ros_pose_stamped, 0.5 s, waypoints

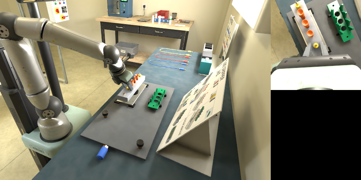R 365 218 88, 16 44 -88, 94 -35 0, 28. Camera 662 -438 529, -31 78 -54, 92 38 2
pose: {position: {x: 0.3652, y: 0.2183, z: 0.0881}, orientation: {x: -0.796, y: -0.556, z: -0.199, w: 0.137}}
gripper: {position: 0.0280}

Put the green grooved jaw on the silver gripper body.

pose: {position: {x: 0.3698, y: 0.2202, z: 0.1131}, orientation: {x: -0.796, y: -0.555, z: -0.199, w: 0.137}}
gripper: {position: 0.0675}
